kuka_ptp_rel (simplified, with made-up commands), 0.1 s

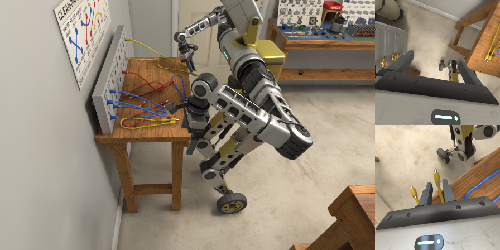R joints 90 103 -112 123 97 -88 -131, 182 -388 816, -36 21 -91, 51 86 0, 25. L joints 116 91 -93 124 -83 100 -146, 337 380 1012, 20 0 -98, 0 -100 0, 110. Torso joints 355. Base. Camera 442 920 1590, -14 -71 -69, -99 15 4

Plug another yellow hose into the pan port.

R: PTP_REL {A1 -1.09, A2 -0.46, A3 -1.24, A4 0.04, A5 -0.96, A6 2.17, A7 0.19}
